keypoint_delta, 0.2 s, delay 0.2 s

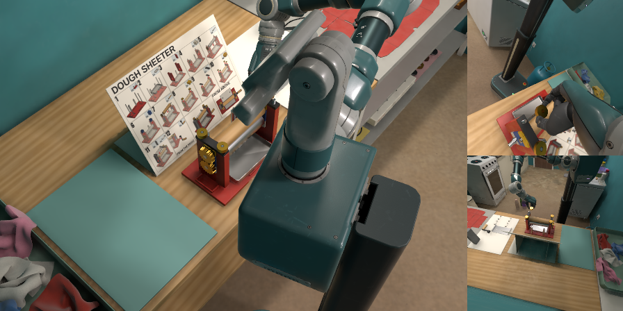R 99 980 956, 0 100 0, -21 0 -98, 13, tips 16 26 124, 16 65 125, 6 45 63, -10 43 55, -22 42 50. Base. Camera 1220, 0 80 60, 100 0 0

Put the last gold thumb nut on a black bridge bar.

R516521515498499489504499514t500513497i502488496m500500500r500500500l500500500 B500500500
